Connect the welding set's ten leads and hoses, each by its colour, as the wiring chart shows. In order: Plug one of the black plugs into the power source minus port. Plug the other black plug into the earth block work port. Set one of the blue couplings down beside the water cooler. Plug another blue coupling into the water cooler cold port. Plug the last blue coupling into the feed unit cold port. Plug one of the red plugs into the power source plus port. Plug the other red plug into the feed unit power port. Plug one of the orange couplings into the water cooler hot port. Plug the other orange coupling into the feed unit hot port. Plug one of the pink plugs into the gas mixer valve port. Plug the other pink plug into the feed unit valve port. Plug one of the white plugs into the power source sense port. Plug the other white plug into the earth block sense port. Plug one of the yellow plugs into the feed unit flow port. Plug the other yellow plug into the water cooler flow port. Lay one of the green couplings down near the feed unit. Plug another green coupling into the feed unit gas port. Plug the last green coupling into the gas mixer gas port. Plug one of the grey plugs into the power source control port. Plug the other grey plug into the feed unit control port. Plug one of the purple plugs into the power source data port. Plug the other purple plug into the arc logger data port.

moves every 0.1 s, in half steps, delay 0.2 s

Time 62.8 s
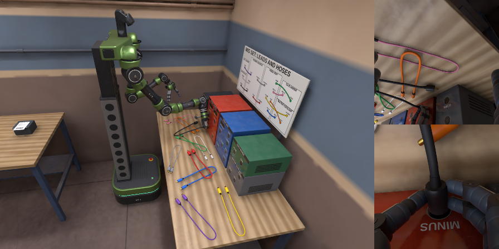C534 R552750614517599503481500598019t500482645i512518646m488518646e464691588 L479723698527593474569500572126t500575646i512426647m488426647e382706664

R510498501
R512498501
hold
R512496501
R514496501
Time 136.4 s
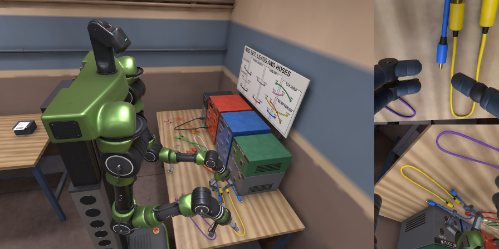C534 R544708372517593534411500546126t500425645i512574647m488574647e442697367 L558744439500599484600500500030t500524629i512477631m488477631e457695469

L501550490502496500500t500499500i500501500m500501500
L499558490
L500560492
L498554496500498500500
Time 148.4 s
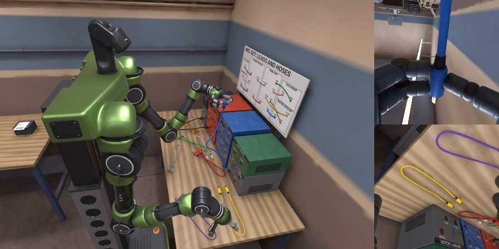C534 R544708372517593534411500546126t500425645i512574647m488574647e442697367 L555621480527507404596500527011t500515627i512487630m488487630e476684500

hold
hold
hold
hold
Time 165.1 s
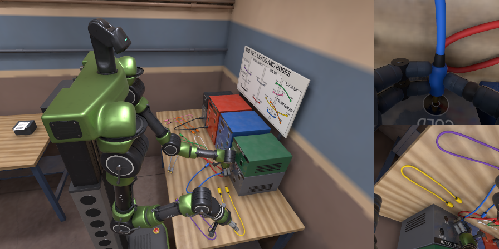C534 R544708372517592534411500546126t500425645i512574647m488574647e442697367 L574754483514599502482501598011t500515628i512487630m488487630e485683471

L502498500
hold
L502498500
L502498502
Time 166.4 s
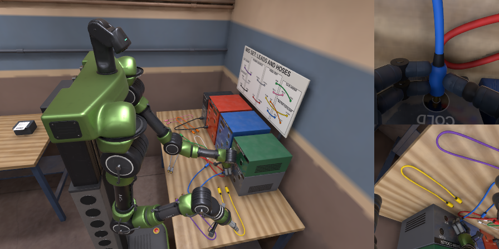C534 R544708372518592534411500546126t500425645i512574647m488574647e442697367 L576754483514599502482501598011t500515627i512487630m488487630e487682471

Lt500490494i500509496m500507497
L502498500
L504496502502500498500m500508497
hold
L506496502
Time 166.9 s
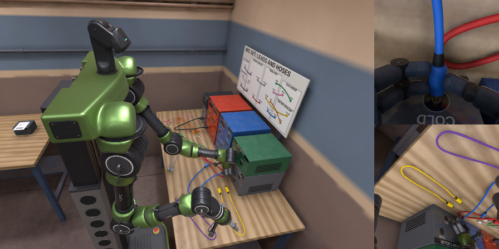C534 R544708372517592534411500546126t500425645i512574647m488574647e442697367 L576754483514599502482501598010t500514627i512487630m488487630e487682471

L506496502500500496500
L508496502
L508496502500500496500
hold
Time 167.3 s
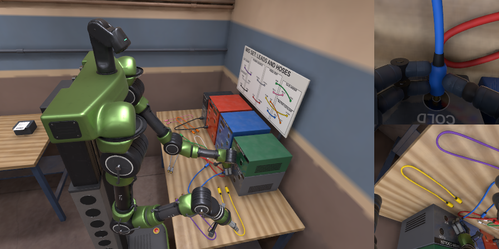C534 R544708372518592534411500546126t500425645i512574647m488574647e442697367 L576754483515599502482500598010t500514627i512487630m488488631e487682471

L508496502
L510496501502500496500
L500500500500500500500
L498498500500500498500
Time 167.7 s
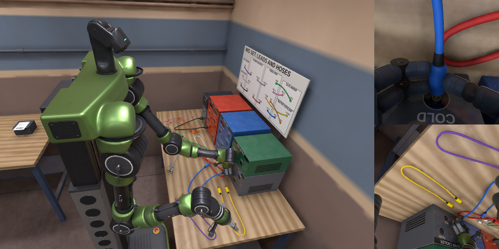C534 R544708372518592534411500546126t500425645i512574647m488574647e443697367 L577754483516599503481500598010t500514627i512487630m488487631e486682470

hold
hold
Lt500491496i500510495m500508495
hold
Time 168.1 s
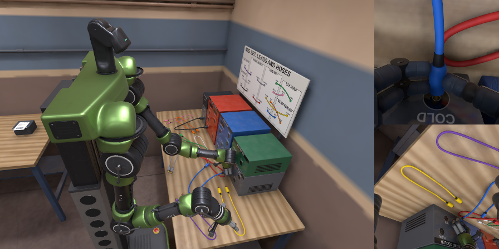C534 R544708372517593534411500546126t500425645i512574647m488574647e443697367 L577754483517598503481501598010t500514627i512487630m488487631e486683471

Lt500493497i500508496m500507496
Lt500497499i500503499m500503499
L498498500500502498500t500501500i500499500m500499500
Lt500502500i500498500m500498500
Lt500503500i500497500m500497500
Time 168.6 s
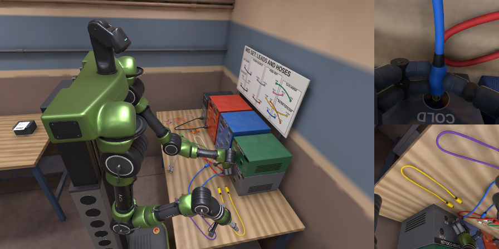C534 R544708372517592534411500546126t500425645i512574647m488574647e442697367 L577753483517598503481501598011t500515627i512486631m488487631e485683471

L498500500500500500500t500504500i500496500m500496500
hold
Li500496500m500496500
Lt500501501m500496500
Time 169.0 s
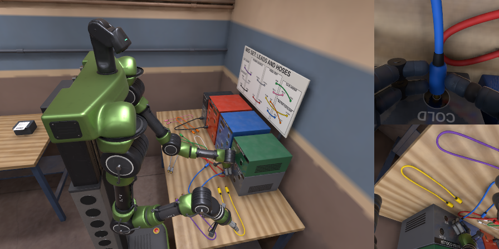C534 R544708372517593534411500546126t500425645i512574647m488574647e442697367 L577753483518598503482501598018t500518627i512483631m488484631e485683471

Lt500501501m500497499
L496500502502498496500t500502502
L496502502503496490500
L496504500505494484500
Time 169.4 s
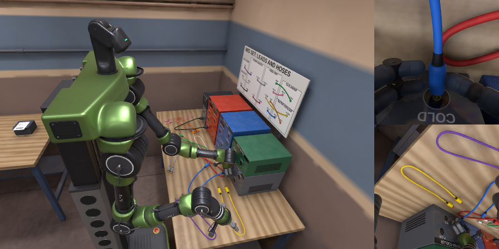C534 R544708372517592534411500546126t500425645i512574647m488574647e442697367 L577753483518598503482501598023t500520628i512480631m488480631e485683471

L498504500505492480500
L496504500505492480500
L496504500505492482500
hold
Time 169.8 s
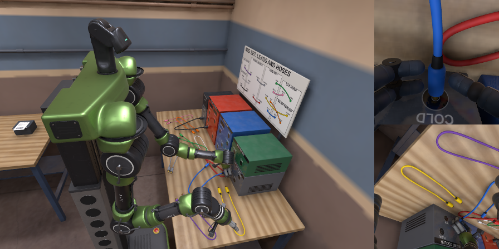C534 R544708372517592534411500546126t500425645i512574647m488574647e442697367 L577754483526596506478500598025t500521629i512480631m488479630e480686470

L498500500502498492500
hold
hold
hold
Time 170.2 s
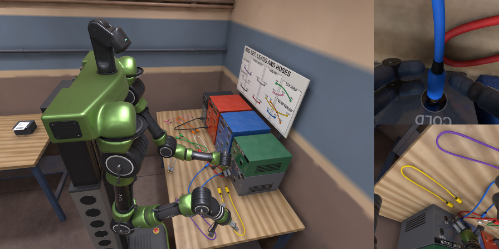C534 R544708372517592534411500546126t500425645i512574647m488574647e442697367 L577755483532594508476500597025t500521629i512480631m488479630e478687470

Lt500497500i500504499m500503500
Lt500495500i500505499m500505500
Li500505500
Lt500495500i500505500m500505500
Lt500495500i500505500m500505500
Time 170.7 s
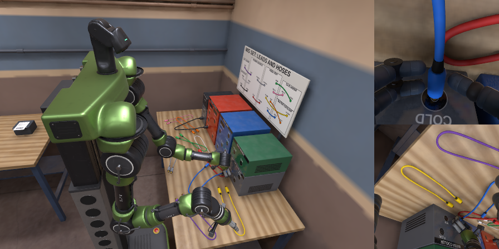C534 R544708372517592534411500546126t500425645i512574647m488574647e442697367 L577755483533594508476500597019t500518629i512483630m488482630e478687470

Lt500501500i500500499m500502500
Lt500495497i500504498m500504498
Lt500488492i500509495m500508495
Lt500483488i500513493m500512493
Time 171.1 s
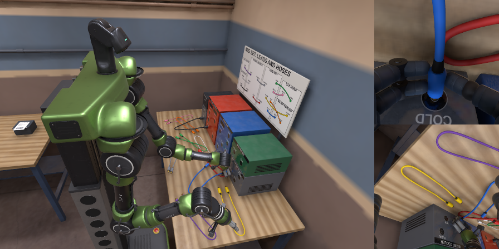C534 R544708372517592534411500546126t500425645i512574647m488574647e442697367 L577754483533594508476500597015t500517630i512485631m488485631e478687470

hold
Lt500485490i500513493m500513493
Lt500486491
hold
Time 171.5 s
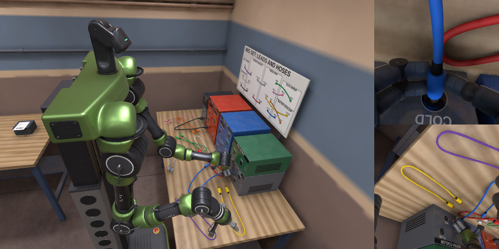C534 R544708372517593534411500546126t500425645i512574647m488574647e442697367 L577755483533594508476500597011t500513627i512486630m488485630e478687470

hold
L498498500500500502500
L498496502498502506500
L498494502497504512500
L498494502497506514500
L498494502497506516500
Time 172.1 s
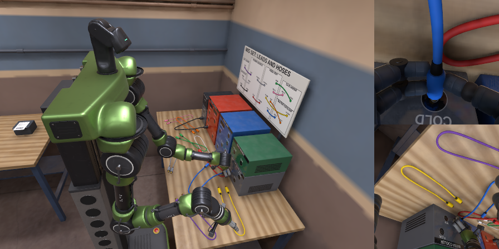C534 R544708372517592534411500546126t500425645i512574647m488574647e442697367 L576755483531595508476500597011t500513627i512486630m488486630e479686470

L498494502497506516500
L500494502497506514500
hold
L502496502
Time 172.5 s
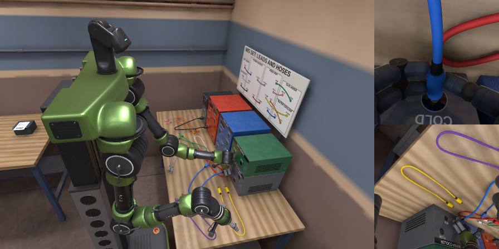C534 R544708372517592534411500546126t500425645i512574647m488574647e442697367 L576754483523597505480500598011t500513627i512486630m488486630e483684470

L504498502
hold
L506498502t500486492
L506496502500500500500
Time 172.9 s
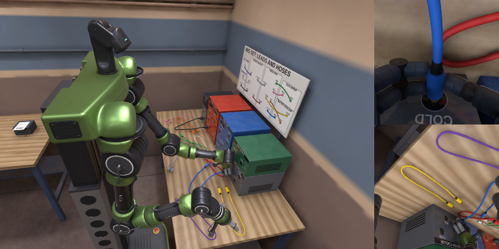C534 R544708372518592534411500546126t500425645i512574647m488574647e442697367 L576754484520598504481500598011t500513627i512486630m488486629e484684470

L506496502
L508496502
L506498502
L506498502
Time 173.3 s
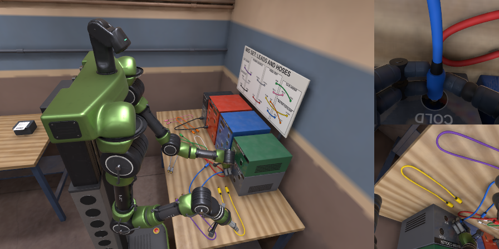C534 R544708372517592534411500546126t500425645i512574647m488574647e442697367 L577754484520598504481499598011t500514627i512486630m488486629e485683470

hold
L506498502
hold
L508498504
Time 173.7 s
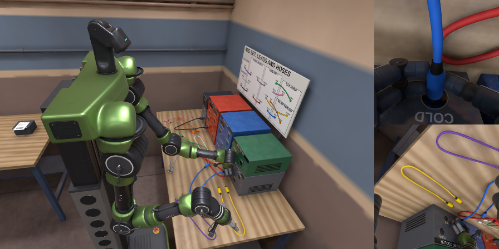C534 R544708372518592534411500546126t500425645i512574647m488574647e442697367 L577754484519598504481499598011t500514627i512486630m488486629e485683470

L508498504
hold
L498498500t500487493m500513493
hold
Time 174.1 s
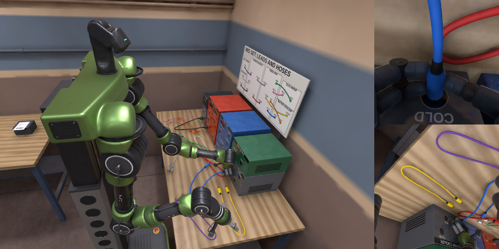C534 R544708372518592534411500546126t500425645i512574647m488574647e442697367 L578754484519598504481499598011t500514627i512486630m488486629e486682470

hold
hold
hold
hold
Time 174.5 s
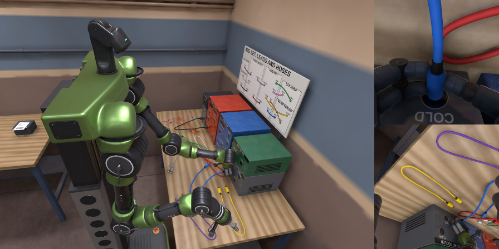C534 R544708372517592534411500546126t500425645i512574647m488574647e443697367 L578754484520598504481499598011t500514628i512486630m488486629e485683470

L500498500
hold
L502496502
L504498502
L506498502
hold
L508496504
hold
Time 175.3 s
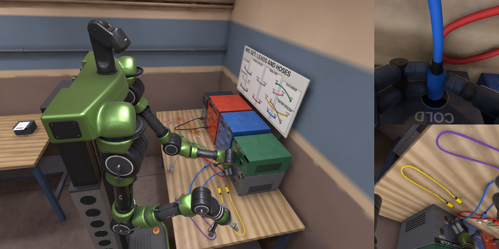C534 R544708372518592534411500546126t500425645i512574647m488574647e442697367 L578754484520598504481499598011t500514628i512486630m488486629e486682470

L510496503i500514492
hold
L512496503
L512496503
L514496503
L514496503
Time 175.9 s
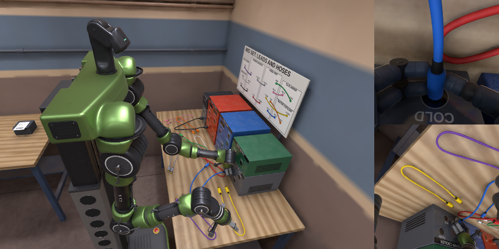C534 R544708372518592534411500546126t500425645i512574647m488574647e443697367 L578754484519598504481499598011t500514628i512486630m488486629e486682470

hold
L512496503
hold
hold
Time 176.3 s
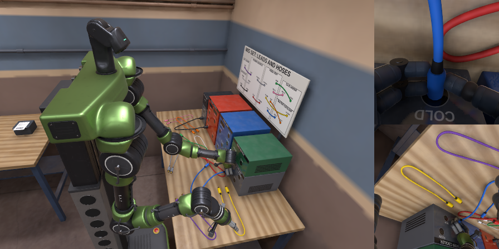C534 R544708372518592534411500546126t500425645i512574647m488574647e443697367 L579754484520598504481499598011t500514628i512486630m488486629e487681470

hold
L506496502
L504496502
L500496502
L498496500
hold
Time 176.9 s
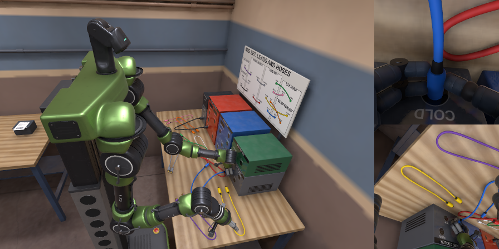C534 R544708372518592534411500546126t500425645i512574647m488574647e443697367 L579754484520598504481499598011t500514628i512486630m488486629e487682470

L496496500
hold
hold
hold
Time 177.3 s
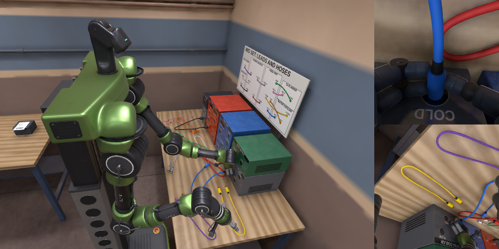C534 R544708372517593534411500546126t500425645i512574647m488574647e442697367 L579754484520598504481499598011t500514628i512486630m488486629e486682470

hold
L496498500
hold
hold
hold
L494498500
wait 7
L498498500
hold
hold
hold
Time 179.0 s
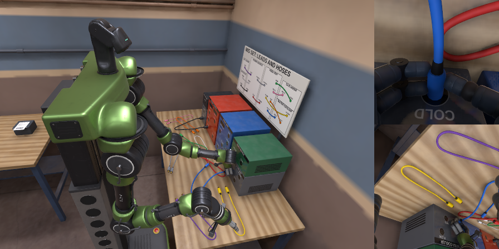C534 R544708372517593534411500546126t500425645i512574647m488574647e442697367 L579754484520598504481499598011t500514628i512486630m488486629e486682470

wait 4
Lt500491496i500510494m500509496
Lt500497499i500503499m500503499
Lt500501500i500499500m500499500
Lt500502500i500498500m500498500
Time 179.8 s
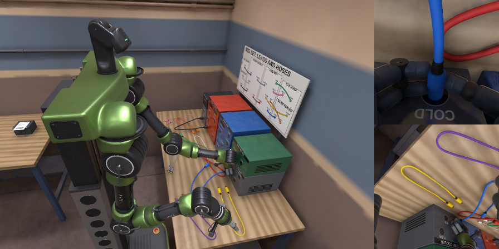C534 R544708372517592534411500546126t500425645i512574647m488574647e442697367 L579754484520598504481499598012t500515628i512486630m488486629e487682470

Lt500503499i500497499m500497499
Lt500504500i500495500m500496500
Lt500506500i500494499m500494500
Lt500505501i500496500m500496501
Lt500503501i500498500
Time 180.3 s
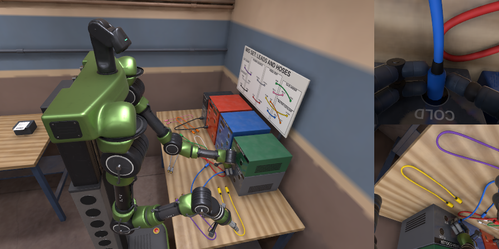C534 R544708372517592534411500546126t500425645i512574647m488574647e442697367 L579754484520598504481499598020t500519628i512482630m488482629e487682470

Lm500499501
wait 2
L494494500
L490486499
L486474499
